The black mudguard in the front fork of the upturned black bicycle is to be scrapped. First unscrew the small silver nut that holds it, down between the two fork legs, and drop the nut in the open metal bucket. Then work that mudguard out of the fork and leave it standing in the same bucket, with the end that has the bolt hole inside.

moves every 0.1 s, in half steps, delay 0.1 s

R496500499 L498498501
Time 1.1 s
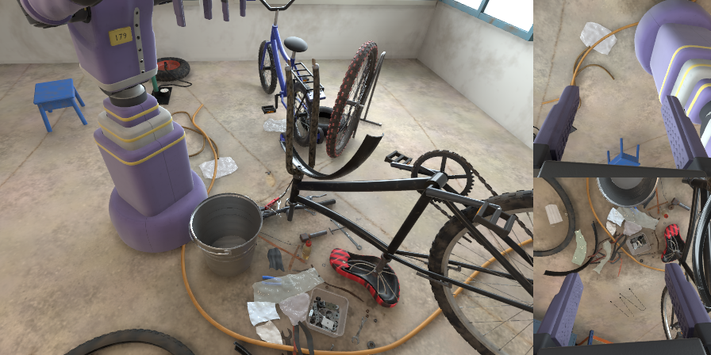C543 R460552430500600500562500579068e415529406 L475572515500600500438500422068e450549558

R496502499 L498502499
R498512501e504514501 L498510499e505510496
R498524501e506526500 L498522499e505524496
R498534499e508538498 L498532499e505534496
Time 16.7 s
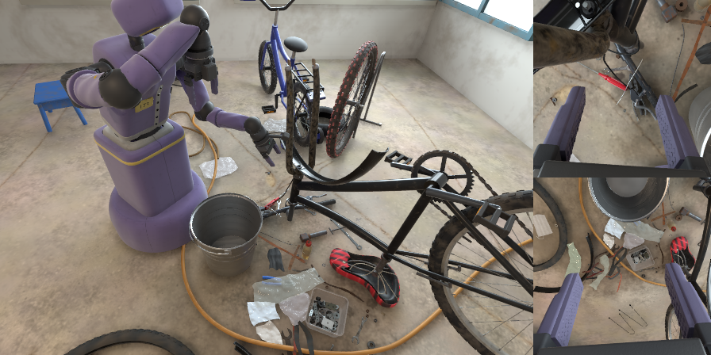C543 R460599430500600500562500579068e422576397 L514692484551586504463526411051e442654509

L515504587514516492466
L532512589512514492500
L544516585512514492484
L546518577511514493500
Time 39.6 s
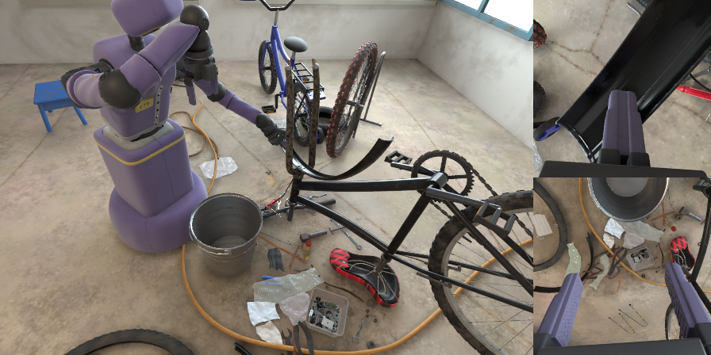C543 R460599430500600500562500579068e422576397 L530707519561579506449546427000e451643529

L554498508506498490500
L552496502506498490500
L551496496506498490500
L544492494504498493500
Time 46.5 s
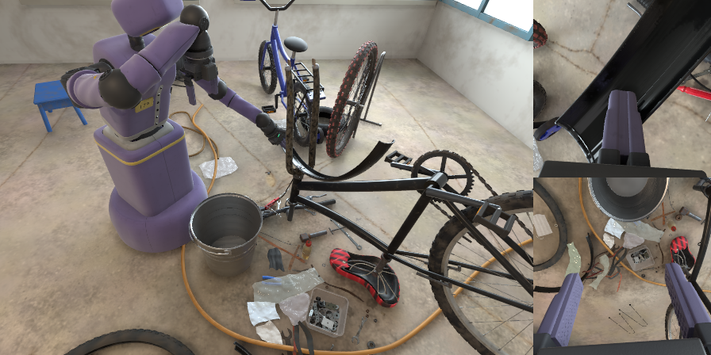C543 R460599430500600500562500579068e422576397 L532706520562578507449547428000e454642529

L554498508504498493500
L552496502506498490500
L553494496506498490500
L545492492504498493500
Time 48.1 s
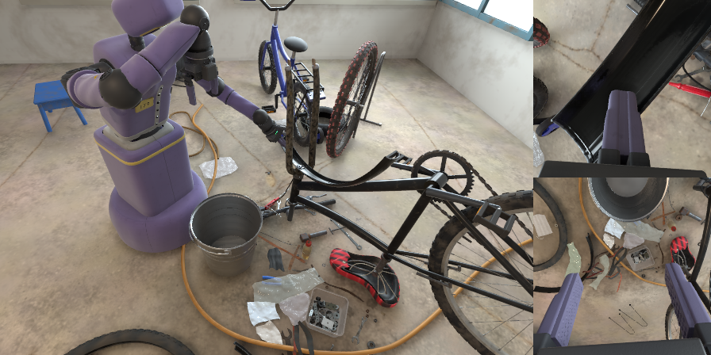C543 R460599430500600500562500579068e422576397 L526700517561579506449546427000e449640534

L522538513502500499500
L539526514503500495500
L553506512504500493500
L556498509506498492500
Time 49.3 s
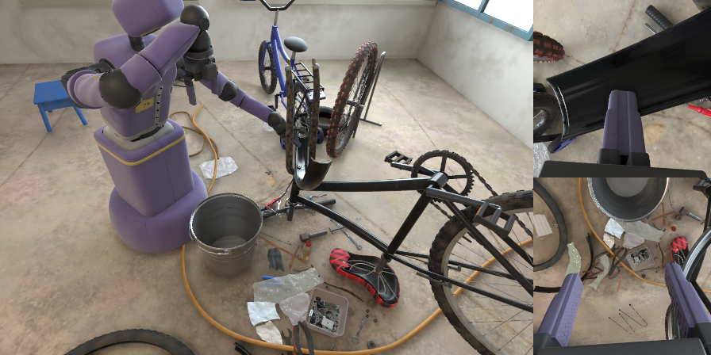C543 R460598430500600500562500579068e422576397 L539701520563578507450548428000e460639528

L442492493497502505500
L445494488
L451498487
L481518497
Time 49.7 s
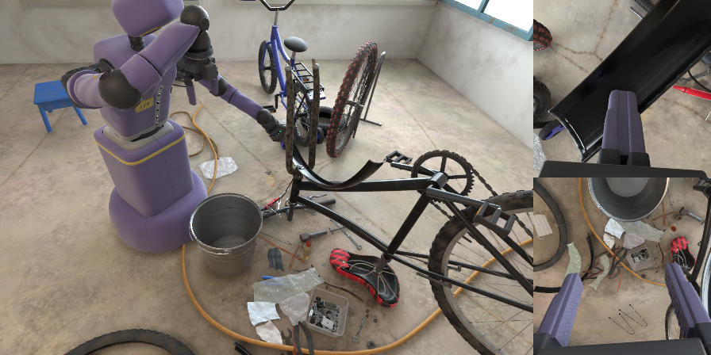C543 R460599430500600500562500579068e422576397 L529700518561579506448546428000e453639534

L515536508
L539528512503498495500
L551508513504498493500
L554496508506498490500
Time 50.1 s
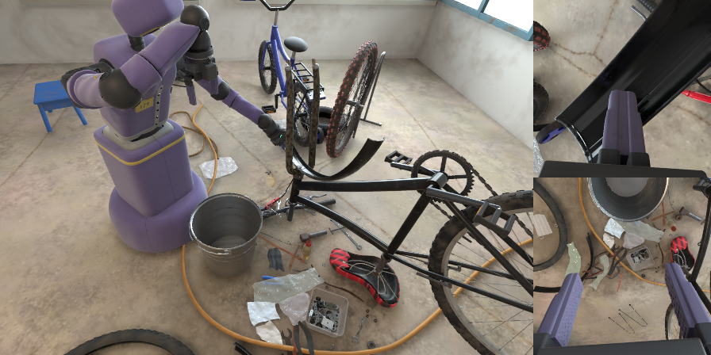C543 R460599430500600500562500579068e422576397 L533706520563578507450547428000e455641529

L555494504506498490500
L553496496506498492500
L546494494504498493500
L515480496500500500500
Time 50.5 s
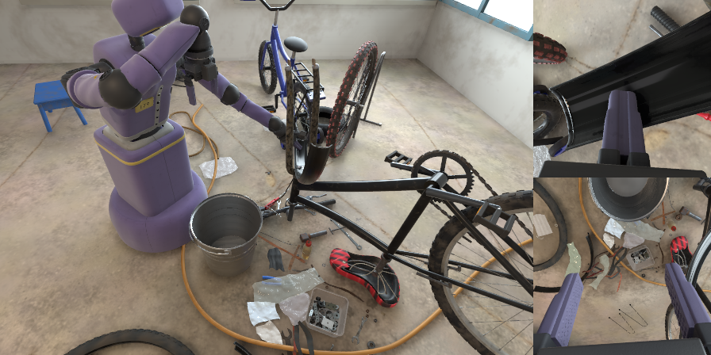C543 R460599430500600500562500579068e422576397 L545706520567573511454553429000e465640519

L482466501496502507500
L453470502492502510500
L438482500492502510500
L437490497496502507500
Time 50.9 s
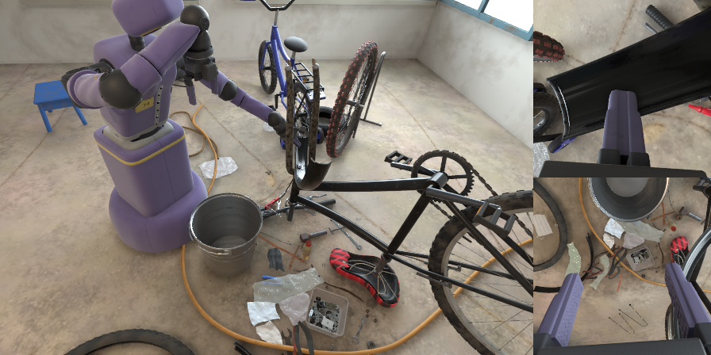C543 R460598430500600500562500579068e422576397 L541701520563577508450548428000e463639525

L442492493
L445494488499500502500
L453498488
L481518497
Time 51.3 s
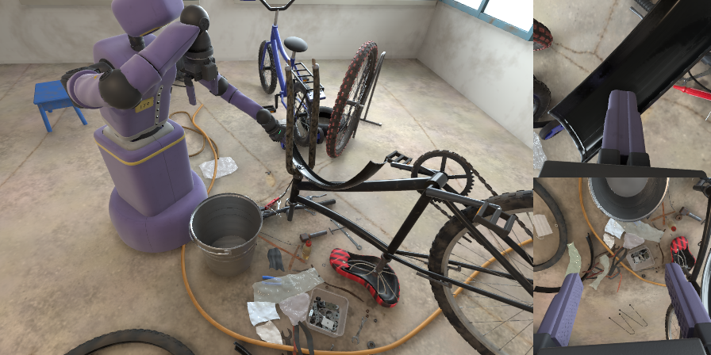C543 R460599430500600500562500579068e422576397 L529700518561579506448546428000e453639534

L512536507499500498500
L539528514503500495500
L551508513504498493500
L554496508504498493500
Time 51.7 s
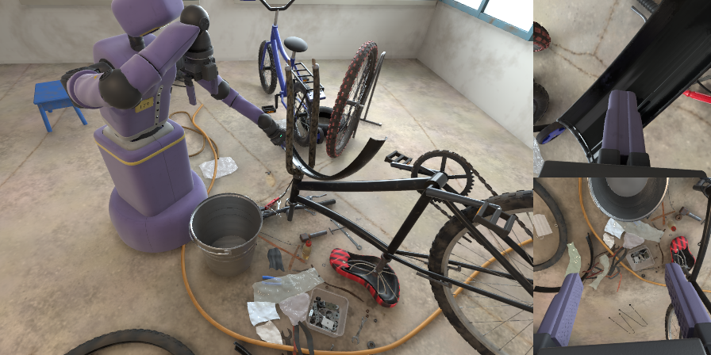C543 R460599430500600500562500579068e422576397 L535706520563577508450548428000e457641528

L554496502506498492500
L553496498506498490500
L546492494504498493500
L515478496500500500500
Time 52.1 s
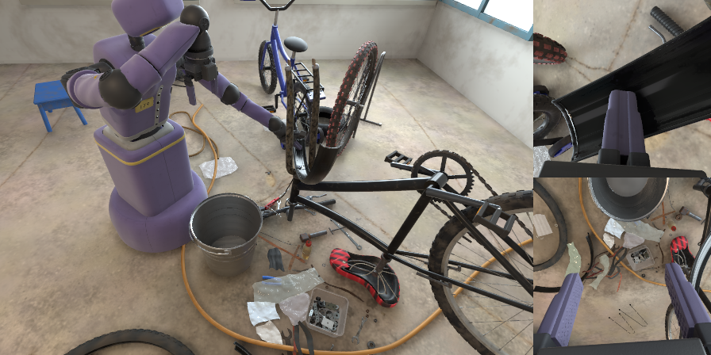C543 R460599430500600500562500579068e422576397 L547706520567573511454553429000e468639516

L481466499496500507500
L453472502492502510500
L440482500492502510500
L437490497496502507500
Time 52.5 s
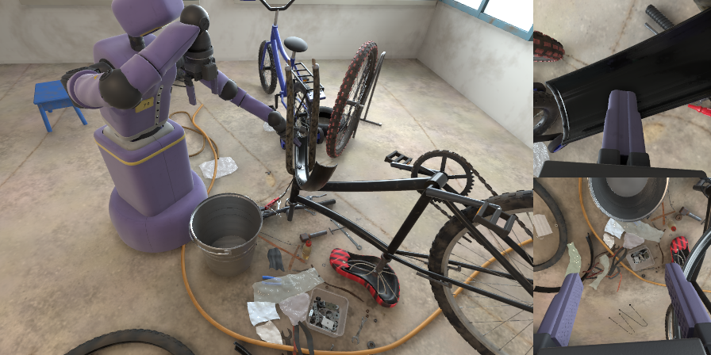C543 R460598430500600500562500579068e422576397 L541701520563577508450548428000e463639525

L442494493
L445494488
L451498487
L481518497
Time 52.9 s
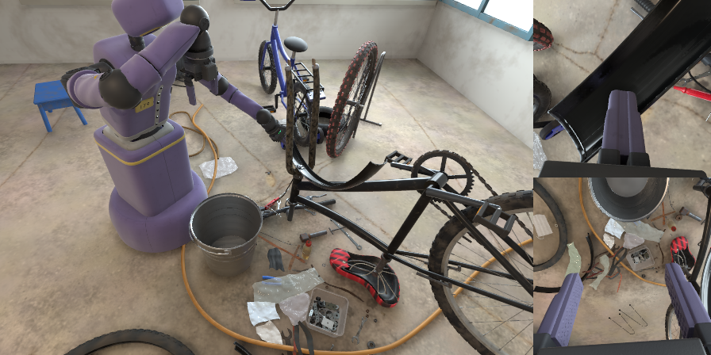C543 R460599430500600500562500579068e422576397 L528700518562579506449546428000e451639535

L513536509
L539526514501500498500
L554506514504498493500
L554496508506498490500
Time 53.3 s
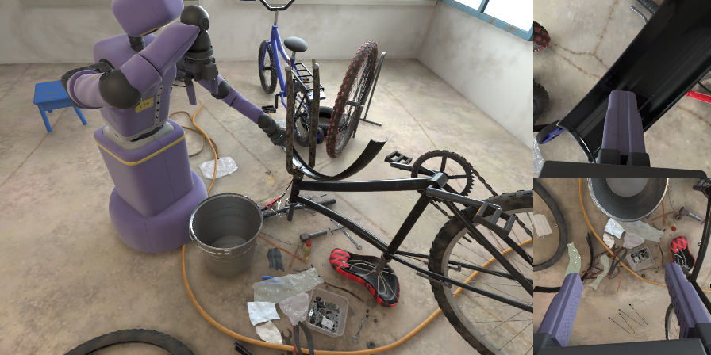C543 R460599430500600500562500579068e422576397 L533706520563578507450547428000e455641530

L552496502506498490500
L551498496506498492500
L546494494504498493500
L515478496500500500500
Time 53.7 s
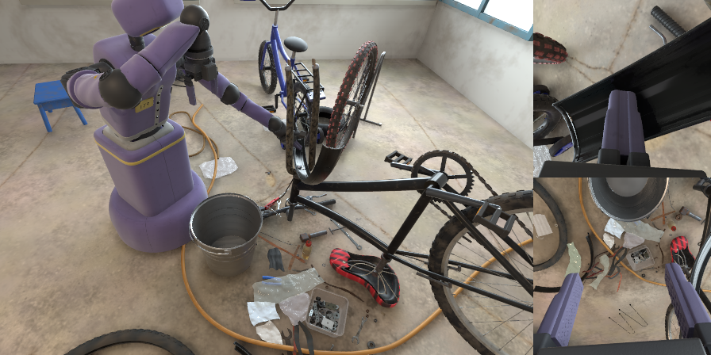C543 R460599430500600500562500579068e422576397 L545706520567573511454553429000e465640519

L481466499496502507500
L453472502492502510500
L440482500492502510500
L439490496496502507500
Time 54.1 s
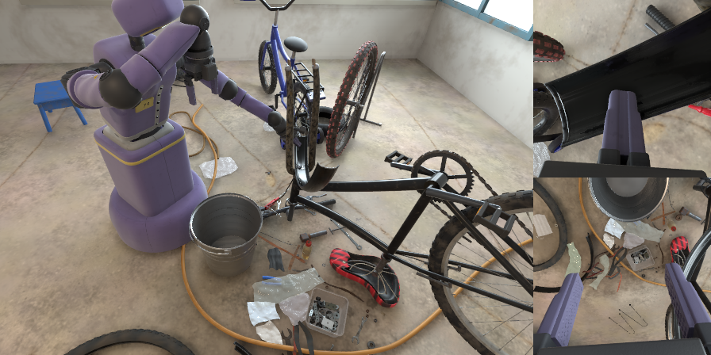C543 R460599430500600500562500579068e422576397 L541701520563577508450548428000e463638525

L442492493497500505500
L445492488
L448494485
L468496490
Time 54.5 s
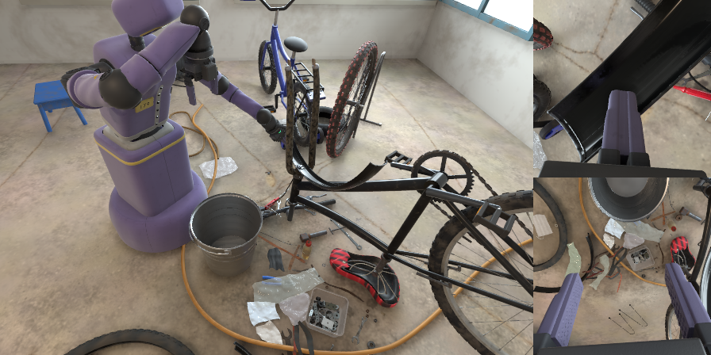C543 R460599430500600500562500579068e422576397 L528700517561579507449546427000e452638535

L487498497
hold
hold
L508520508
L523538515
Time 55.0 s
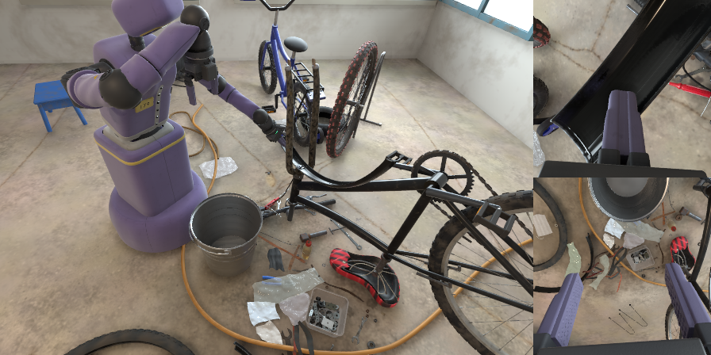C543 R460598430500600500562500579068e422576397 L527700517561579506449546427000e452639534

L539528514503500495500
L551508513504500493500
L554498508504498491500
L554494502506498490500
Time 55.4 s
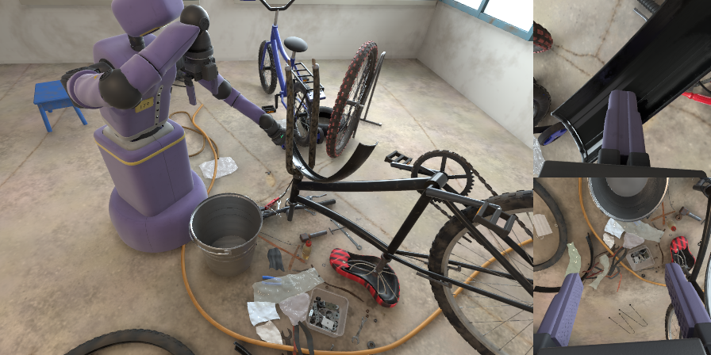C543 R460599430500600500562500579068e422576397 L537706521564577508450549428000e460640526

L553496496506498492500
L546494494504498493500
L515478496499500498500
L481466499496500507500
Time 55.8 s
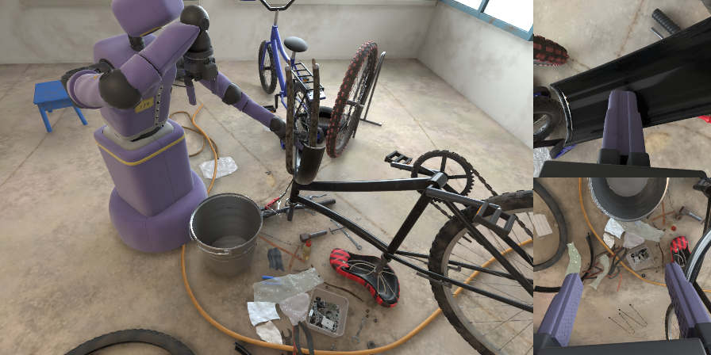C543 R460599430500600500562500579068e422576397 L547706520568573511454554429000e468639516

L453472502493502512500
L438484500492502510500
L437490497496502507500
L442492493
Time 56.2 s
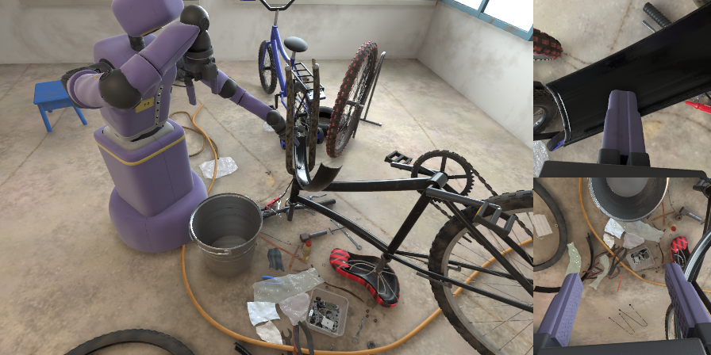C543 R460598430500600500562500579068e422576397 L539701520563578507450547428000e461638529

L445494488
L451498487
L481518497
L513536509
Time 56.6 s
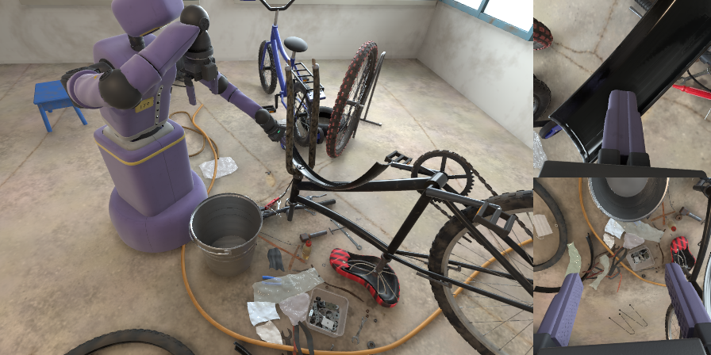C543 R460598430500600500562500579068e422576397 L527701518562579506449546428000e452639535

L539526514501500498500
L551508513504498493500
L556498508506498490500
L554496502506498490500
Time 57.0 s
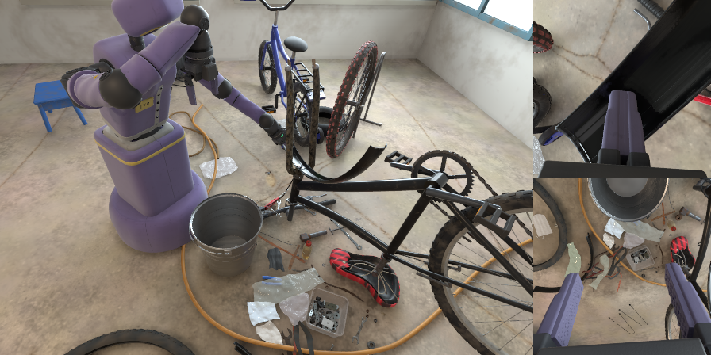C543 R460599430500600500562500579068e422576397 L536706520564577508451549428000e460640526

L551496498506498492500
L544494494504498493500
L515478496500500500500
L481466499494502508500
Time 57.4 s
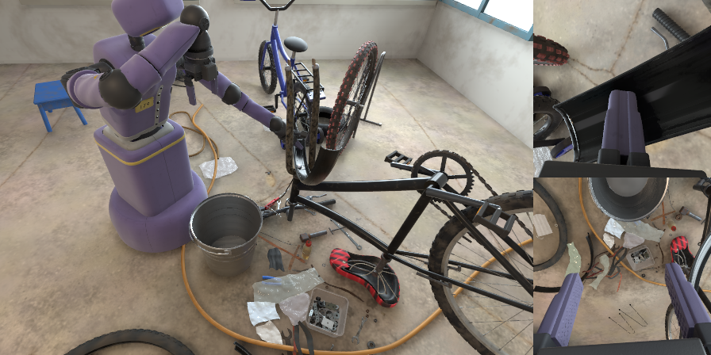C543 R460599430500600500562500579068e422576397 L547706520568573512454554429000e468639516

L455472502492502510500
L440482500494502510500
L437490497496502507500
L440492494497500505500
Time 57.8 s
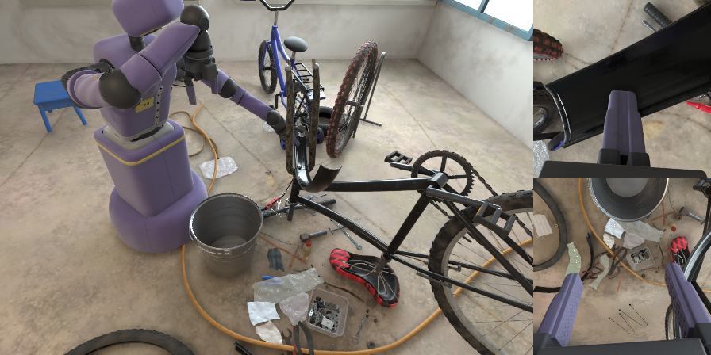C543 R460599430500600500562500579068e422576397 L538701520562578507449547428000e459637532

L445494488
L453498486
L481518497
L513536509
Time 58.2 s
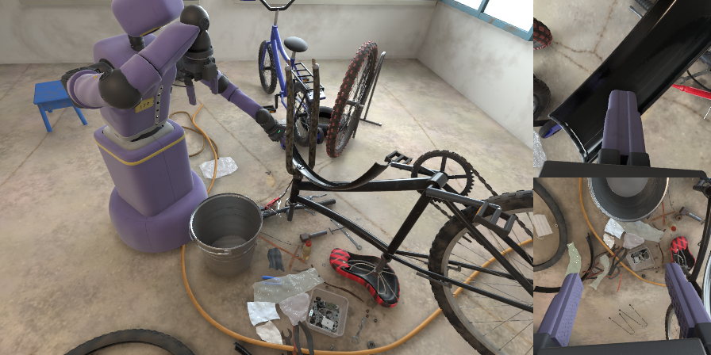C543 R460599430500600500562500579068e422576397 L528700518561579507449546428000e453637536

L537526515501500496500
L551506513504500493500
L556498508506498490500
L554496502506498490500
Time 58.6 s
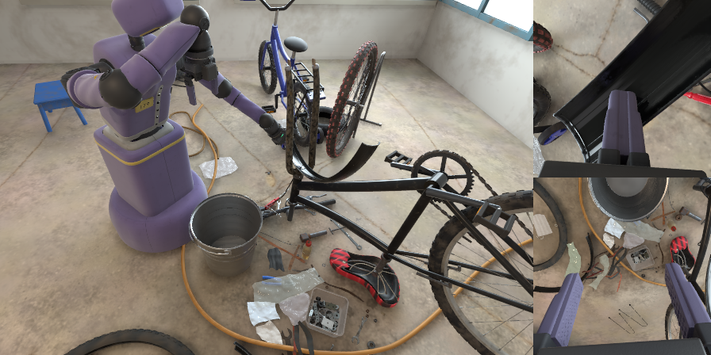C543 R460599430500600500562500579068e422576397 L535706520563577508450548428000e458640529

L551496496506498490500
L546492494504498493500
L515480496500500500500
L481466499496502507500
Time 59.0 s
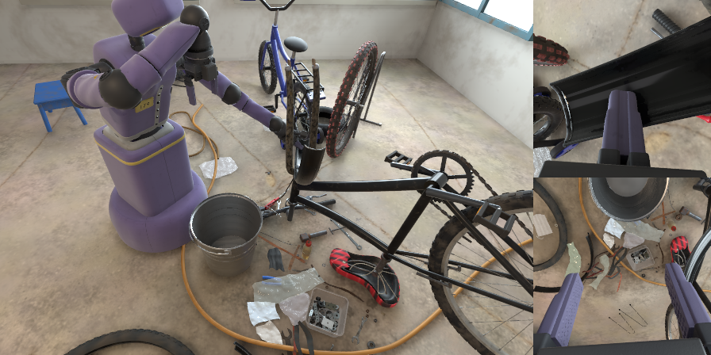C543 R460599430500600500562500579068e422576397 L547706520568573511454554429000e468639517

L453472502492502510500
L438482500492502510500
L437490498496502507500
L442494493497500505500
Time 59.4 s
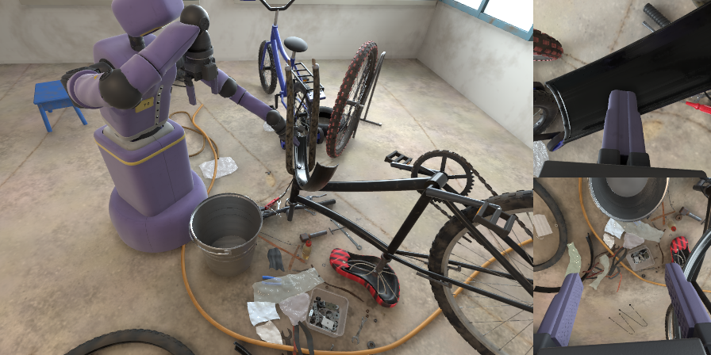C543 R460598430500600500562500579068e422576397 L539701520563577507450547428000e461637530

L445494488
L451496487
L481516497
L513536509
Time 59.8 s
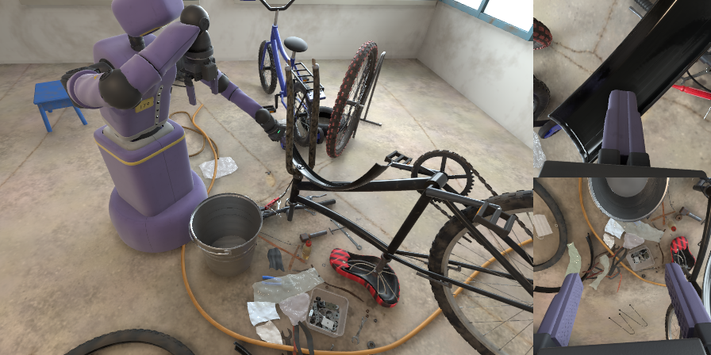C543 R460598430500600500562500579068e422576397 L527700518561579506449546427000e453638535

L537528515503500497500
L551508513504498493500
L556496508506498490500
L554496502506498490500
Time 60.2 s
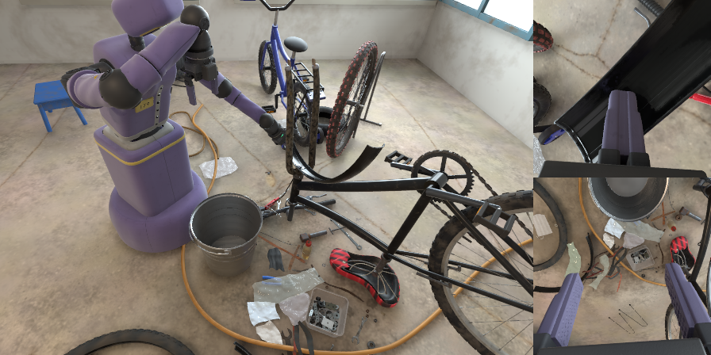C543 R460599430500600500562500579068e422576397 L535706520563577508450548428000e458639529

L551496496506498490500
L543492492504498493500
L515478496500500500500
L483468498496502507500
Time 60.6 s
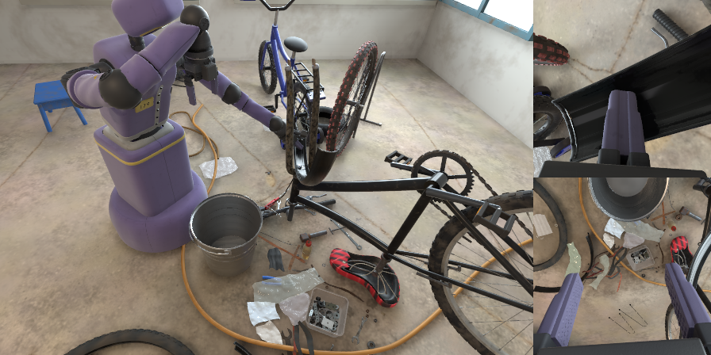C543 R460599430500600500562500579068e422576397 L547705520567573512454553429000e468638519

L455472502492502510500
L440484502492502510500
L437490497496502507500
L440492492
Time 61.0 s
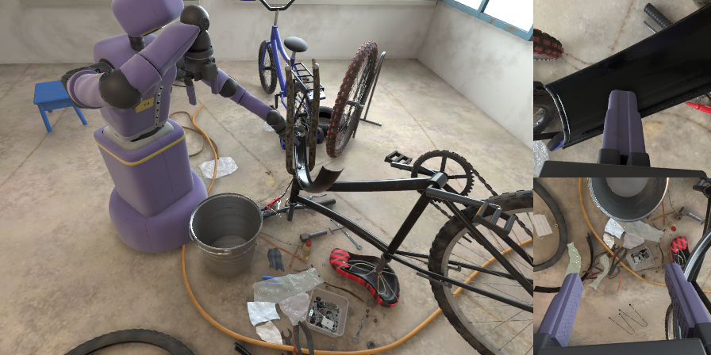C543 R460599430500600500562500579068e422576397 L539701520563577507450547428000e462637529

L443492489499500502500
L449494487
L468496490
hold
